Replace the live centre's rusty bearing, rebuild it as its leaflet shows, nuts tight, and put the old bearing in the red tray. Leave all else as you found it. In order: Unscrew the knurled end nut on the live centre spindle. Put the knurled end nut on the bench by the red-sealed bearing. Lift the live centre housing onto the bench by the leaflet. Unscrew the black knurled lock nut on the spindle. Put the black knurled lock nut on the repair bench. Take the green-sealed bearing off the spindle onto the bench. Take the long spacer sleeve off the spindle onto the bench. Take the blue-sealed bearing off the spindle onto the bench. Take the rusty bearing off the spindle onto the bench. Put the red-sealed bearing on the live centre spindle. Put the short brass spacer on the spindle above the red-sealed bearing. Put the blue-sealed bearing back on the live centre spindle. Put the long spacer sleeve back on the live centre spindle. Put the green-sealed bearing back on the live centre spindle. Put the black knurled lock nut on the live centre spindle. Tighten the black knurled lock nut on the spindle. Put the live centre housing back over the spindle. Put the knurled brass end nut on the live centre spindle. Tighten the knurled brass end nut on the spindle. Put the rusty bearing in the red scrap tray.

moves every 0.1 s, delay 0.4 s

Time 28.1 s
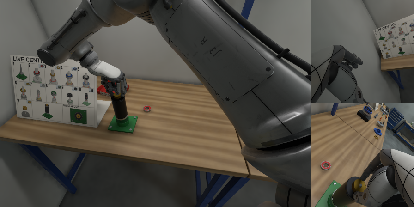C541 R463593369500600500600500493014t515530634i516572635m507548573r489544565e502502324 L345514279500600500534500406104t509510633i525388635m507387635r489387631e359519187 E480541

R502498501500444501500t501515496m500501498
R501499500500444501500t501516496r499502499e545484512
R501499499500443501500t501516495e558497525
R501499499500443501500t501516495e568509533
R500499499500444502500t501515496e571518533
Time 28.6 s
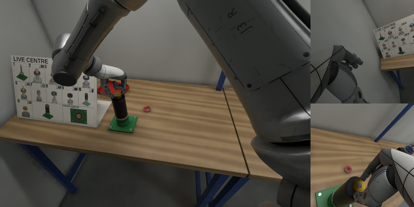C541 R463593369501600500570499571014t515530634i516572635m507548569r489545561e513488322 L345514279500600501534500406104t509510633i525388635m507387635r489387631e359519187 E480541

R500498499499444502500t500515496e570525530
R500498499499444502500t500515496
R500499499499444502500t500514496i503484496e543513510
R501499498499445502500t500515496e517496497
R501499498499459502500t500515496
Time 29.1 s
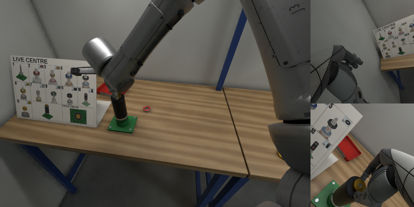C541 R462593369501600501477500597014t515530634i516573635m507548568r488547560e545491335 L345514279500600501534500406104t509510633i525388635m507387635r489387631e359519186 E480541

R500499498499475501500t500515496
R500499498499484501500t500515496
R500499497499486501500t500515496
R501499497499487500500t500516496
R499497498500487501500t500515496e481494495
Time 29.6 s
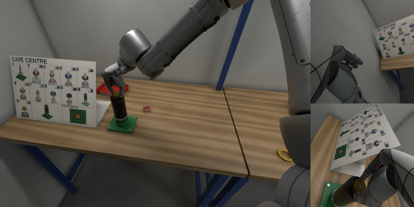C541 R462592369500600501411500545014t515530634i516573635m507548568r488547560e554490334 L344514278500600501534500406104t509510633i525388635m507387635r489387631e359520186 E480541

R499498498500487501500t500515496e496507505
R501500498499487500500t500517495i502486496e500511508
R501499497499475500500t500518495i502487496e497516512
R500498497499458500500t500517495e497530521
R500499497499447500500t500517495e496545529
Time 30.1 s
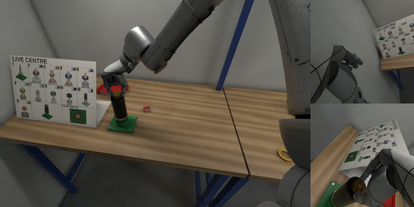C541 R462592369499600501402499521015t515529634i516571635m507548568r488547560e548487332 L344515278500600500534500406104t509510633i525388635m507387635r489387631e359520186 E480541

R501499498499444499500t500517495e491556531
R501499500499444499500t500518496i502488497e482561528
R501500500499444499500t500518495
R501500500499444499500t500518495
R500500499499444499500t500516495i502486496
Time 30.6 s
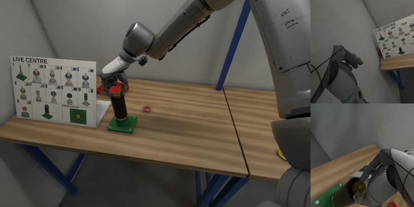C541 R462592368499600501410499457015t515528634i516570634m507548568r488547560e547503342 L344514278500600501534501406104t509510633i525388635m507387635r489387631e358520186 E480541

R499500499500444499500t500516496
R500500498500445499500t500516496
R500500498500460499500t500516496
R500500498500481499500t500516495
Rt500517495
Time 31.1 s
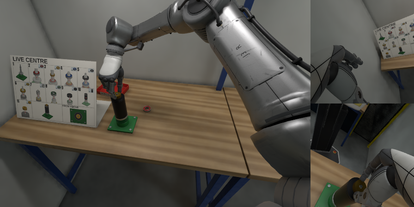C541 R464592368499600500488499401014t515530634i516571635m507549568r488547560e527522346 L345514278500600501534501406104t509510633i525388635m507387635r489387631e359520186 E480541

Rt500517495
Rt500515496i502488497
R500500498500502500500t500507499i501495499
R500500498500504500500t500499500i500501500
R500500498500508500500
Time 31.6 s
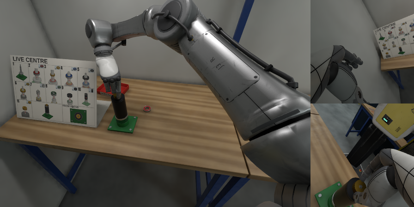C541 R464592368500600499535499406015t515529634i516571635m507549568r488547560e518525343 L345514278500600500534500406104t509510633i525388635m507387635r489387631e359519186 E480541

R501501499501512500500i500501500
R501501499501521500500t500500499
R502500499500531501500t500499500i500502500
R502499500500542501500t500496500i500504500e536489508
R503499500500551501500i500503500
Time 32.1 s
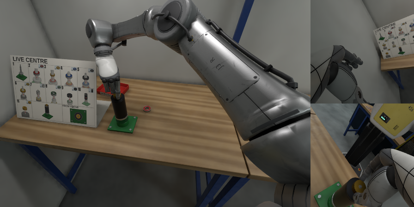C541 R463592368501600499525499403018t515527634i517573635m507549568r488547560e519525344 L345514278500600501534500406104t509510633i525388635m507387635r489387631e359519187 E480541

R502498499500556501500
R502498498500557502500m500500501r500499501e552475499
R501498499500557502500i499501500
R501498499500557502500m500499504r500499503
R501498499500557502500i500501500m500499505r501498505
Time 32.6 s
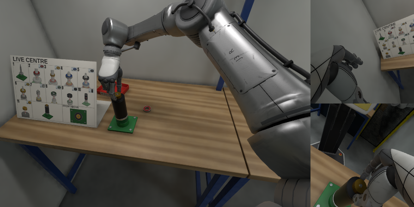C541 R463593368501600500460500408022t514523634i517575635m507549568r488547560e539517347 L345515278500600501534500406104t509510633i525388635m507387635r489387631e359520186 E480541

R501498499501557501500m499500506r501499506
R501498499501557501500m499500506r500499506
R500498498501557501500i500501500m500499506r500499505
R499496499501545502500m500500502
R502497500502530500500m500500502e478477481
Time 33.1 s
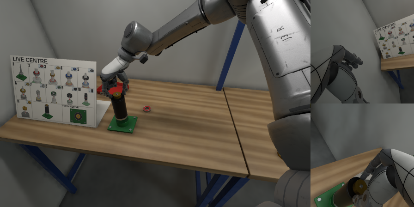C541 R462593368501600499401500485023t514523634i516577635m507547573r489545565e556501341 L344514278500600500534500406104t509510633i525388635m507387635r489387631e359519186 E480541

R505500501502520499500r500500501
R508503501501517498500m500500502
R504500500501516499500
R501498499501516500500e486494494
R500499498501516500500e488497496
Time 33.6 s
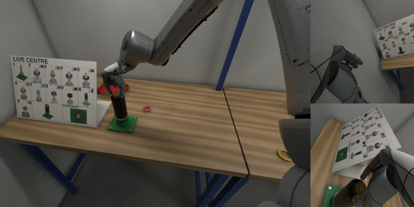C541 R462592369499600499418499557024t514523634i516578635m507547579r489544571e547485330 L344515279500600500534500406104t509510633i525388635m507387635r489387631e359519187 E480541

R500498499501524500500e485499497
R500498500501540500500e478503498
R501499500501552499500e475512505
R502500498500556499500e474522512
R502500498500556498500e463520507
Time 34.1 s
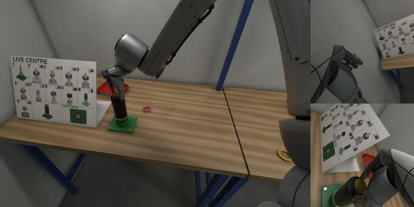C541 R463593369499600500439500579024t514523634i516578635m507547580r489544571e541482327 L344515279500600501534500406104t509510633i525388635m507387635r489387631e359519187 E480541

R502500498500557498500
R500500498500557498500
R499500498500557499500
R500500498500557499500e455524494
R502500499500557499500e456525493
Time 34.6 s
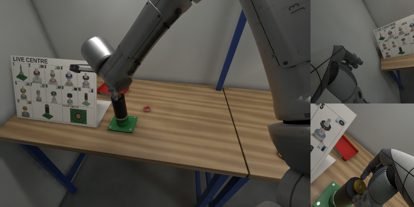C541 R463593369499600500526500597024t514523634i516578635m507547580r489544571e527489329 L345515279500600500534500406104t509510633i525388635m507387635r489387631e359519187 E480541

R501499500500557499500
R500499500500556499500e468533499
R500500499499544499500e471526495
R500499499499523500500
R501498499500507500500
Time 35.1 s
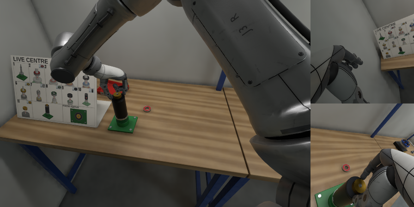C541 R464593369499600500596500529024t514523634i516578635m507547580r489544571e507499326 L345515279500600500534500406104t509510633i525388635m507387635r489387631e359519187 E480541

hold
hold
hold
hold
R501500500
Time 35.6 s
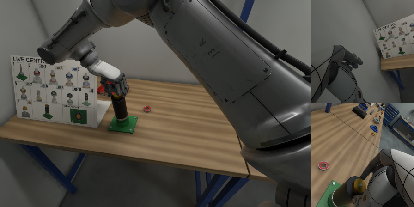C541 R463593368500600500598500479024t514523634i516578635m507547580r489544571e500505325 L345515279500600501534501406104t509510633i525388635m507387635r489387631e359520187 E480541

hold
hold
hold
Rt501503500i500498500
Rt501506500i500495500
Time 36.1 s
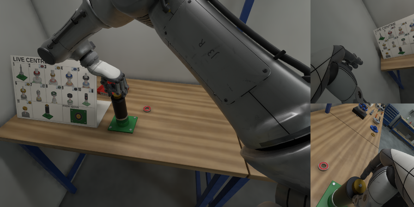C541 R463593369500600500598499479024t514523634i516578635m507547580r489544571e500505325 L345515279500600500534500406104t509510633i525388635m507387635r489387631e359519187 E480541

Rt502509500i500492500
Rt501506500
Rt500503499i500497499m500500499r500500499
Rt500509497i501491497m500500497r500500497
Rt501515496i502486496m500500496
Rt501515496r500500497
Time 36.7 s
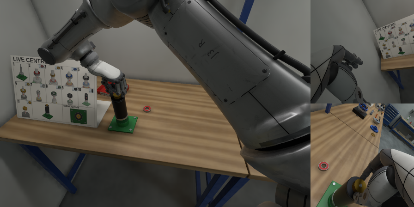C541 R463593369500600500598500479015t515529634i516573635m507547580r489544571e500505325 L345515279500600501534500406104t509510633i525388635m507387635r489387631e359519187 E480541

R502499499500496500500t501515496i502486496m500500497r500500497
R502499500500488500500t501515496m500500497r500500497
R502498500500479500500t501515496m500500497r500500497e500491494
R502499500500469500500t501515496m500500497r500501497
R502499500501460501500t501515496m500500497r500501497
R502498500501451501500t501515496m500500497r500501497
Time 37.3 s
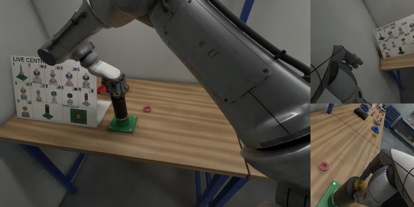C541 R463593369501600500599499486013t515530633i517572634m507547575r489544566e501504325 L345515279500600500534500406104t509510633i525388635m507387635r489387631e359519187 E480541

R502498500500446501500t501515496m500500497r500501498e523470493
R502498500500444500500t501515496m500501497r500501498
R502498500501443500500t501515496i502486497r500502499e539479505
R501499499500443501500t501516496m500501499e556493523
R501499499500443502500t501516496e568506534
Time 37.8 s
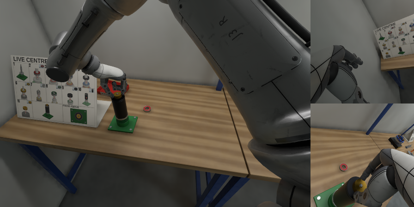C541 R463593369500600500582500557014t515530634i517572634m507547570r489545561e508491321 L345514279500600501534500406104t509510633i525388635m507387635r489387631e359519187 E480541

R502499500499444502500t500515496i502485496e571516535
R501499499499444502500t500515496e570523532
R501499500500444502500t500515496
R501499500500443502500t500514496e550516514
R501499500499443501500t500515496e527502501
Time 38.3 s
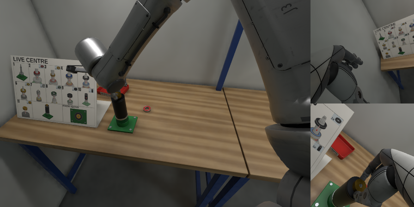C541 R463593369501600500495500600014t515531634i516572635m507548568r489547560e536488331 L345514279500600501534500406104t509510633i525388635m507387635r489387631e359519187 E480541

R501499500499452501500t500515496e504492494
R501499500499468502500t500514496
R501499499499481502500t500515496
R501499499499485501500t500515496
R501499499499485500500t500515496
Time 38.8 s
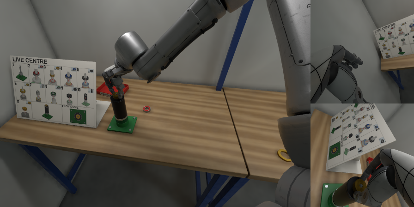C541 R462593369501600501414500552014t515531634i516572635m507548568r489547560e554492335 L344514278500600501534501406104t509510633i525388635m507387635r489387631e358520186 E480541

R499497500500485501500t500515496e482496495
R500498499500486501500t500515496e496508505
R502500500500482500500t500517495i502488496e500513510
R501499500500467500500t500518495e497521516
R500499499499452500500t500517495e497537525
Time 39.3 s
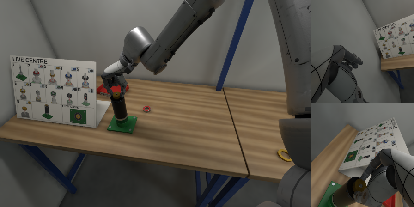C541 R462592369499600500403499522015t515529634i516570635m507548568r489547560e547486331 L344514278500600500534500406104t509510633i525388635m507387635r489387631e359520187 E480541

R501499499499445500500t500517495i502488497e495550530
R501499499499444500500t500517495e489558530
R501499500499444500500t500518495e477559525
R502500500500444499500t500517496
R501500500500444499500t500517495
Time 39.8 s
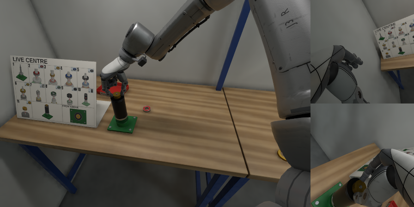C541 R462592368499600501409499458015t515528634i516570634m507548568r489547560e547500340 L344514279500600501534501406104t509510633i525388635m507387635r489387631e358520186 E480541

R500500499500444499500t500516496i502486496
R501500499499443499500t500516496
R501500499500448499500t500516495
R500500498500468499500t500516495
Rt500516495
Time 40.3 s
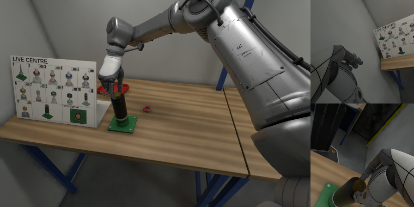C541 R463593368499600500486500401014t515530634i516572635m507548568r489547560e530520346 L344515278500600501534501406104t509510633i525388635m507387635r489387631e359520187 E480541

Rt499516495
Rt499517495
Rt500512497i502491498
R501499499500502501500t500503499i501497499
R501500499500505501500t500499500i500501500
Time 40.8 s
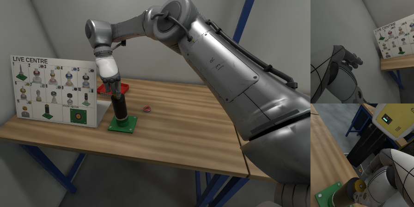C541 R464593368500600499534499406014t515529634i516571635m507548568r489547560e518525343 L345514278500600500534500406104t509510633i525388635m507387635r489387631e359519186 E480541

R501500499500509501500
R501500499500515500500t500499500i500501500
R501500499500525500500i500501500
R502500499501536500500t500497500i500503500e527492508
R502499499501546501500t499497500i499503500
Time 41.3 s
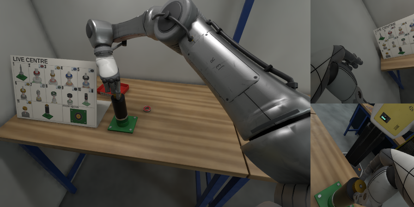C541 R463593368500600499528499404017t515527634i517573635m507548568r489547560e519525344 L345514278500600501534500406104t509510633i525388635m507387635r489387631e359520187 E480541

R502498499500553501500
R502498499500557502500e552478503
R501498500500557502500m500500501
R501498500500557502500m500499504r500498503
R501498499500557502500t500499500i501501500m500499507r500499505
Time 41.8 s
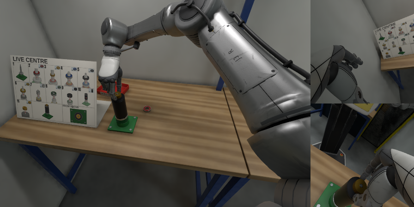C541 R463593368502600500462501407022t514524634i516576635m507548568r489547560e536519347 L345514278500600501534500406104t509510633i525388635m507387635r489387631e359520187 E480541

R502498499501557502500r500499506e524464483
R502498499501557501500m500500506r500499505
R501498498501557501500i500501500m500500505r500498505
R499497498501554502500
R500496500502540501500m500500502r500499503e473468476
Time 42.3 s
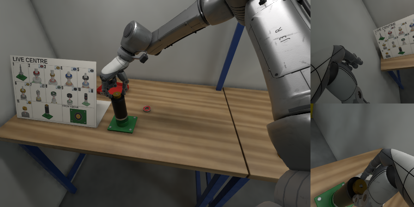C541 R462593368501600499402500482023t514523634i516577635m507547574r489546565e555503342 L344514278500600500534500406104t509510633i525388635m507387635r489387631e359520186 E480541

R503498501502525500500e480482484
R507502500501517498500m500500501
R503500500501516499500e484492491
R501499500501516499500
R500499498501515499500
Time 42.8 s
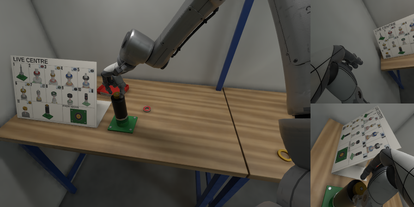C541 R462592369499600499418500557024t514523634i517578635m507547579r489543571e547485331 L344515279500600500534500406104t509510633i525388635m507387635r489387631e359519187 E480541

R500499498501516500500
R500498500501528500500e475494490
R501499501501544500500e469499491
R502499499501554499500e469508499
R502501497500557499500e474521511
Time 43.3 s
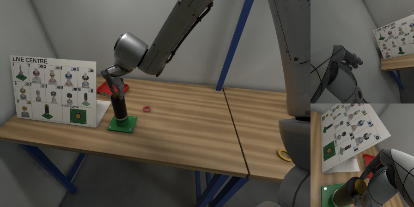C541 R462592369499600500437500578024t514523634i517578635m507547580r489543571e540481326 L344514279500600500534500406104t509510633i525388635m507387635r489387631e359519187 E480541

R502500498500557499500e470526512
R502501499500557498500
R501500498500556498500
R500500496500556499500
R500500497500557499500
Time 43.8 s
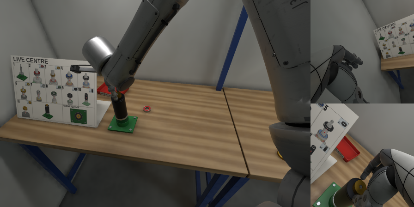C541 R463592370498600500522500597024t514523634i517578635m507547580r489543571e528486327 L345514279500600501534500406104t509510633i525388635m507387635r489387631e359519187 E480541

R501500499499557499500e460530498
R501499500499557499500
R501499499499555499500e469532500
R501500499499538500500e477523498
R500499499500517500500
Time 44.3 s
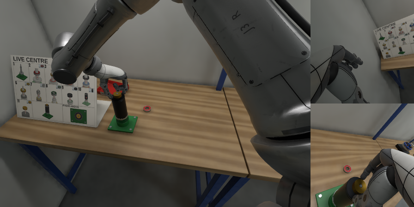C541 R464592369500600501594500533024t514523634i517578635m507547580r489543571e508497326 L345514279500600501534501406104t509510633i525388635m507387635r489387631e359519187 E480541

hold
hold
hold
hold
Rt500502500
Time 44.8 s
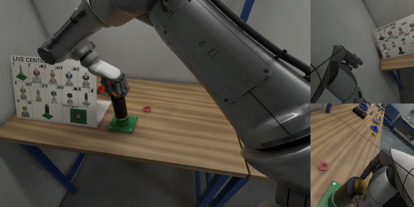C541 R463593369500600500598500479024t514523634i517578635m507547580r489543571e500504325 L345514279500600501534500406104t509510633i525388635m507387635r489387631e359519187 E480541

Rt501505500i500496500
Rt502508501i500492501
Rt501509501i500490501
Rt500503500i500498500
Rt500508497i501493497m500500498r500500498
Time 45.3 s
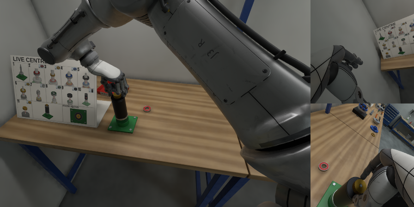C541 R463593369501600500598499479021t514525634i517577635m507547580r489543571e500505325 L345514279500600500534500406104t509510633i525388635m507387635r489387631e359519187 E480541

Rt501515495i502487495m500500496r500500497
Rt501516495i502486496r500500497
R502499499500497500500t501517495i502485496m500500497r500500497
R502499499500490500500t501517496m500500497r500500497
R502499499500481500500t501516496m500500497r500500497
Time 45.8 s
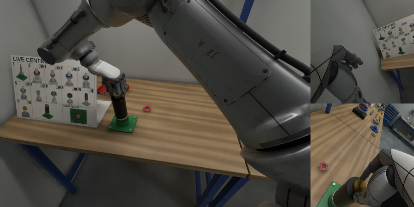C541 R463593369501600500598500479014t515530634i517572635m507547578r489543570e500505325 L345514279500600501534500406104t509510633i525388635m507387635r489387631e359519187 E480541

R502499499500471501500t501516496m500500497r500501497
R502499500500462501500t501516496m500500497r500501497
R502499500500452500500t501516496m500500497r500501497e515474491
R502499500501446500500t501517495m500500497r500501497
R502498500501444501500t501517495m500501497
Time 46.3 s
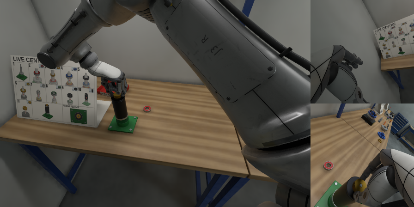C541 R463593369500600500600500504013t515530634i517572635m507547573r489544565e502501324 L345514279500600500534500406104t509510633i525388635m507387635r489387631e359519187 E480541

R502499500500444501500t501517495r500501499
R502499500500443501500t501517495r500502499e552490519
R502500499500443501500t501517495e566505533
R502500499500443502500t501517495e570514535
R501499499499444502500t501516496e571522533
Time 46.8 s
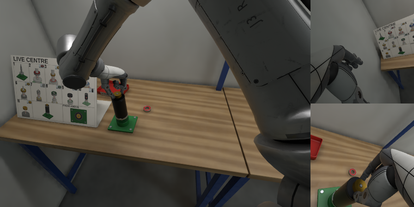C541 R463593370501600500556499583014t515530634i516572635m507548568r489545561e515487322 L345514279500600501534500406104t509510633i525388635m507387635r489387631e359519187 E480541

R501499499499444502500t501516496
R501499500500443502500t500515496i502484496e553519516
R501499500500443502500t501516496e532505503
R501499499499449501500t501516496
R501499499499465501500t501516495
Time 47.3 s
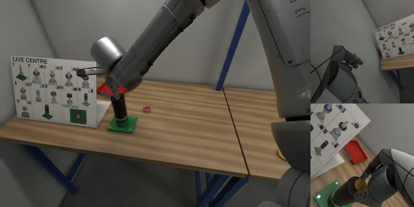C541 R462593369501600500460500592014t515531634i516572635m507548568r489547560e548493336 L345515279500600501534500406104t509510633i525388635m507387635r489387631e358520187 E480541

R501499500499479502500t500515495i503483495
R501499500499485501500t500515495
R501500499499486501500t500516495
R500498499500487501500t500516496e478492493
R500498499500487501500t500517496i502485496e491503502
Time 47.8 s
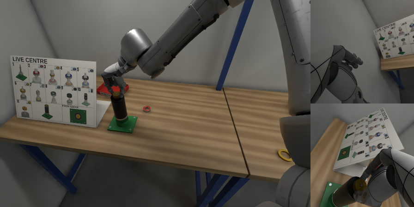C541 R462592369500600500408500540014t515531634i516572635m507548568r489547560e554490334 L344514279500600501534500406104t509510633i525388635m507387635r489387631e359520187 E480541

R501499499500486500500t500517496e497509507
R502500499500478500500t500519495e498514510
R501499499500462500500t500518495e497526518
R501499499500449500500t500518495i503486496e497541527
R501500499499444500500t500518495e494553531
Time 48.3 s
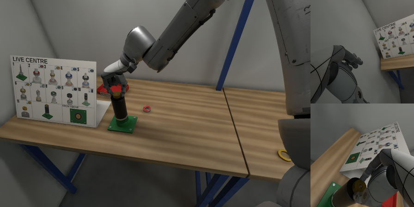C541 R462592369499600500401499516014t515529634i516571635m507548568r489547560e548488333 L344514279500600501534500406104t509510633i525388635m507387635r489387631e359520187 E480541

R501499499499444500500t500518495e486560530
R502499500499444499500t500518495e472559523
R502500500499444499500t500518495
R501500499499444499500t500517495
R501499499500443500500t500516495
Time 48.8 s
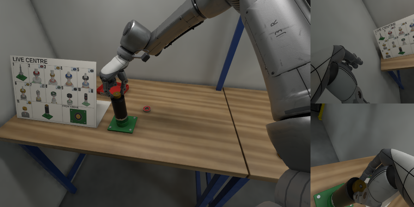C541 R462593368499600501423500436014t515529634i517571635m507548568r489547560e546507344 L344515278500600501534500406104t509510633i525388635m507387635r489387631e358520186 E480541

R501499499500443500500t500516495
R502499498500454499500t500516495
R502499498500475499500t500516495
Rt500517495
Rt500517495
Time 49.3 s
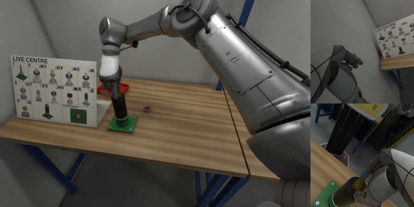C541 R464592369499600500512500401014t515531634i517572635m507548568r489547560e524524345 L345514278500600501534500406104t509510633i525388635m507387635r489387631e359519186 E480541

Rt500517495
Rt500517495
Rt500517495
Rt500517495
R502499499500500501500t500517495
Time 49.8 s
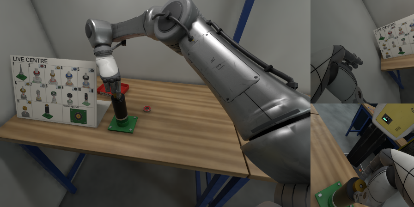C541 R464592368500600499534499406014t515530634i517571635m507548568r489547560e518525343 L345514278500600500534500406104t509510633i525388635m507387635r489387631e359519186 E480541

Rt500511497i501490497
R502499499500502500500t500503500i500498500
R501499499500505500500t500499500i500501500
R501500499500510500500
R501500499500516501500i500501500
R501499499500526501500t500499500
R502499499500537501500t499497500i500504500
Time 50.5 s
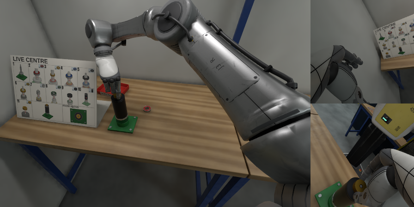C541 R464592369501600499531499405016t515528634i517573635m507548568r489547560e518525344 L345514278500600501534500406104t509510633i525388635m507387635r489387631e359519187 E480541

R502499499500547501500t499494500i500506500m500499505r500498504
R502498499500554501500t499496500m500499506r500497507e550479505
R501498499500557501500i500501500m500500506r500497507
R501498498500558502500m499500507r500499506
R501498499500558502500r500500504
